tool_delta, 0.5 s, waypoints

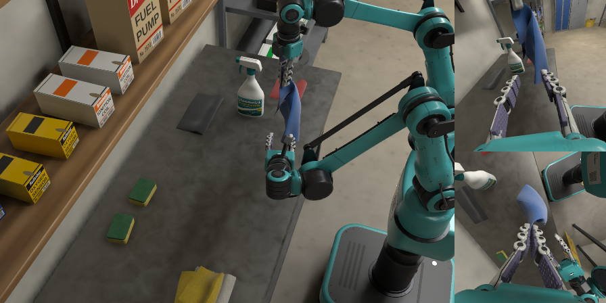R 157 1007 1190, 0 100 0, 56 0 -83, 2. L 142 1130 1050, 11 31 94, 99 0 -12, 48. Camera 1399, -2 75 66, 100 2 0

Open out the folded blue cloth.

R500500500500500497498 L500499502
